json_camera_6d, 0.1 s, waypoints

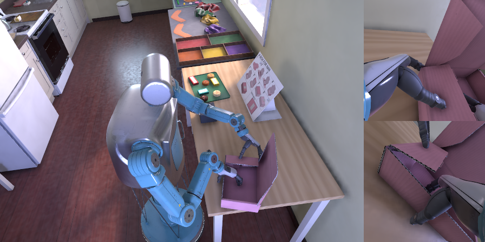R 245 320 1287, 5 75 66, 99 4 -12, 87, tips 14 -1 125, 20 99 126, 2 102 124. L 370 205 1303, -18 97 -13, -98 -20 -9, 96, tips 24 15 122, 21 -104 125, 4 -106 125. Base. Camera 1166, -9 -71 -70
{"right": {"position": [0.245, 0.320, 1.287], "rotation": [0.118, -0.666, 0.737, 0.992, 0.042, -0.122], "gripper": 0.087, "thumb": [0.014, -0.001, 0.125], "index": [0.020, 0.099, 0.126], "middle": [0.002, 0.102, 0.124]}, "left": {"position": [0.370, 0.205, 1.303], "rotation": [0.113, -0.113, -0.987, -0.976, -0.197, -0.090], "gripper": 0.096, "thumb": [0.024, 0.015, 0.122], "index": [0.021, -0.104, 0.125], "middle": [0.004, -0.106, 0.125]}, "base": [0.000, 0.000, 0.000]}

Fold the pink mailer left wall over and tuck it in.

{"right": {"position": [0.244, 0.327, 1.294], "rotation": [0.115, -0.660, 0.743, 0.993, 0.075, -0.087], "gripper": 0.087, "thumb": [0.015, -0.003, 0.125], "index": [0.021, 0.101, 0.126], "middle": [0.005, 0.100, 0.125]}, "left": {"position": [0.371, 0.210, 1.304], "rotation": [0.120, -0.114, -0.986, -0.978, -0.183, -0.098], "gripper": 0.091, "thumb": [0.026, 0.011, 0.123], "index": [0.021, -0.106, 0.124], "middle": [0.004, -0.106, 0.125]}, "base": [0.000, 0.000, 0.001]}
